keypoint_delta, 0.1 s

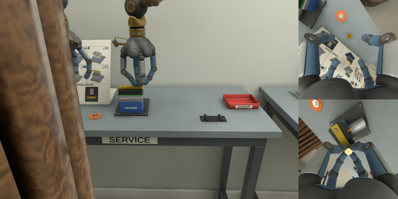R -47 328 866, 0 100 0, 97 0 24, 21, tips 0 -20 178, 21 0 178, 0 21 178, -20 0 177. L -329 300 880, 0 100 0, -4 0 -100, 115, tips 0 67 179, 67 0 178, 0 -67 179, -67 0 179. Base. Camera 465, -1 43 90, 100 2 0

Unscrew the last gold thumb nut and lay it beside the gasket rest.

R499499500520500494482500506t500514492i479500488m500478487r519500489 L500500500500500495500500504t500501500i500500500m500500500r500500500 B500500500
